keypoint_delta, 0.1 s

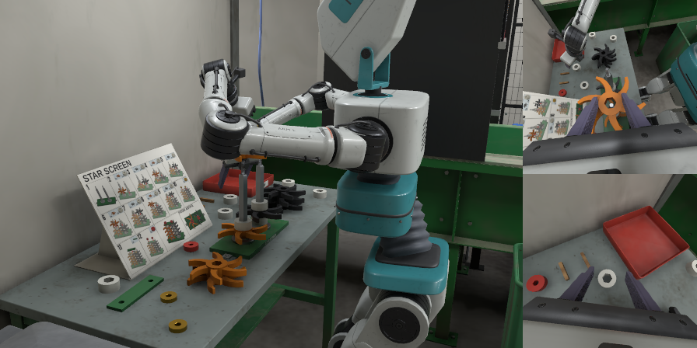R -107 551 1813, -26 82 51, 88 0 47, 74. L -51 323 1432, 23 82 52, 91 0 -41, 55. Base. Camera 630, 0 27 96, 100 -1 0

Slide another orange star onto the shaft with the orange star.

R497510502502500502502500500 L500501498491499505508498497 B500500500
